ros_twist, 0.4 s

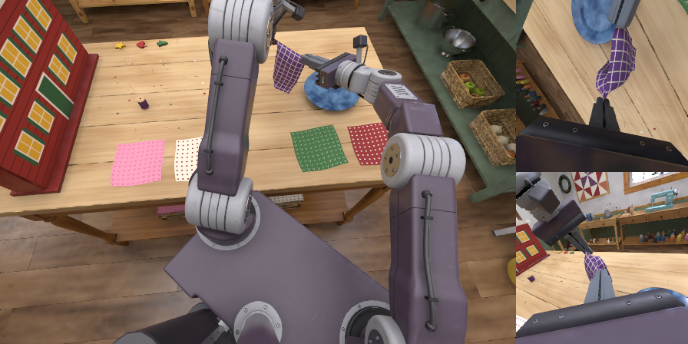R 567 326 195, 26 90 -34, 96 -27 0, 2. L 567 472 194, 35 24 -91, -94 5 -35, 2. Camera -9 42 698, 34 28 -90, 64 -77 0

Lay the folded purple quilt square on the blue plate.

right_twist: {linear: {x: -0.003, y: 0.002, z: -0.002}, angular: {x: 0.12, y: -0.04, z: -0.04}}
right_gripper: {position: 0.000}
left_twist: {linear: {x: -0.003, y: 0.001, z: -0.007}, angular: {x: 0.20, y: 0.00, z: 0.17}}
left_gripper: {position: 0.000}
